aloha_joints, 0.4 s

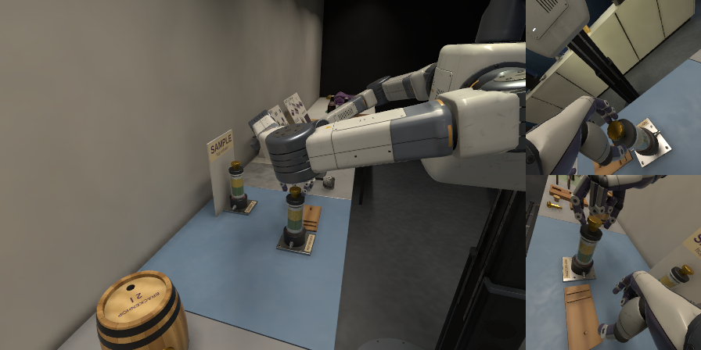R joints 63 64 -91 107 89 -34 -12, 470 -204 133, -13 12 -98, 64 77 1, 41, tips 15 8 125, 15 85 126, 6 43 74, -10 40 66, -21 39 60. L joints 75 6 -86 69 108 -104 -116, 458 -18 207, 0 -1 -100, 100 -4 0, 46, tips 15 -16 124, 24 -78 125, 6 -78 125, -10 -39 62, -21 -39 57. Torso joints 873. Base. Camera 283 722 608, 32 -85 -42, -94 -34 -4
[1.306, 0.105, -1.503, 1.201, 1.885, -1.814, -2.033, 0.48, 0.015, -0.016, 0.124, 0.024, -0.078, 0.125, 0.006, -0.078, 0.125, -0.010, -0.039, 0.062, -0.021, -0.039, 0.057, 1.107, 1.109, -1.588, 1.862, 1.554, -0.595, -0.208, 0.42, 0.015, 0.008, 0.125, 0.015, 0.085, 0.126, 0.006, 0.043, 0.074, -0.010, 0.040, 0.066, -0.021, 0.039, 0.060, 0.873, 0.000, 0.000, 0.000]

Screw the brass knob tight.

[1.238, 0.294, -1.423, 1.395, 1.888, -1.489, -1.491, 0.49, 0.015, -0.015, 0.124, 0.024, -0.077, 0.125, 0.006, -0.077, 0.125, -0.010, -0.040, 0.065, -0.021, -0.039, 0.059, 1.101, 1.105, -1.590, 1.857, 1.552, -0.589, -0.211, 0.42, 0.015, 0.008, 0.125, 0.015, 0.086, 0.126, 0.007, 0.043, 0.074, -0.010, 0.040, 0.066, -0.021, 0.039, 0.060, 0.877, 0.000, 0.000, 0.001]
